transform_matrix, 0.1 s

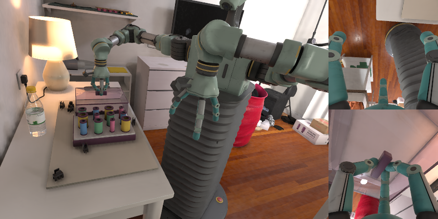R 284 -535 106, 0 0 -100, -55 -84 0, 11, tips 0 -19 145, 6 9 141, -6 9 142. L 443 92 268, 0 0 -100, 0 -100 0, 142, tips 0 82 147, 71 -41 147, -71 -41 147. Base. Camera 950 280 553, -77 -46 -45, -56 81 14
right matrix: 0.836 -0.549 0.000 0.284 -0.549 -0.836 0.004 -0.535 -0.002 -0.004 -1.000 0.106; gripper: 0.011; thumb: 0.000 -0.019 0.145; index: 0.006 0.009 0.141; middle: -0.006 0.009 0.142
left matrix: 1.000 0.000 -0.002 0.443 0.000 -1.000 0.002 0.092 -0.002 -0.002 -1.000 0.268; gripper: 0.142; thumb: 0.000 0.082 0.147; index: 0.071 -0.041 0.147; middle: -0.071 -0.041 0.147
base: 0.000 0.000 0.000

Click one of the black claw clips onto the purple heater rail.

right matrix: 0.836 -0.548 0.000 0.283 -0.548 -0.836 0.003 -0.534 -0.002 -0.003 -1.000 0.110; gripper: 0.000; thumb: 0.000 0.007 0.131; index: -0.006 -0.008 0.131; middle: 0.008 -0.007 0.129
left matrix: 1.000 0.000 -0.001 0.443 0.000 -1.000 0.001 0.093 -0.001 -0.001 -1.000 0.268
